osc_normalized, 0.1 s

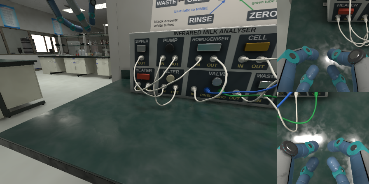R 448 -368 224, 57 0 -82, -57 -71 -40, 22, tips 0 -18 123, 18 0 123, 0 18 123, -18 0 123. L 449 278 270, 68 0 -73, 52 -71 48, 23, tips 0 18 123, 17 0 123, 0 -18 123, -18 0 123. Base. Head 19 19. Camera 166 30 197, 89 31 -33, 32 -95 0

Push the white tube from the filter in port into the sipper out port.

[0.000, 0.000, 0.000, 0.000, 0.000, 0.000, 0.64, 0.000, 0.000, 0.000, 0.000, 0.000, 0.000, 0.000, 0.000, 0.000, 0.000, 0.000, 0.000, -0.062, 0.059, 0.009, 0.012, 0.023, 0.012, 0.64, 0.000, 0.000, 0.000, 0.000, 0.000, 0.000, 0.000, 0.000, 0.000, 0.000, 0.000, 0.000, 0.000, 0.000, 0.000, 0.000, 0.000]
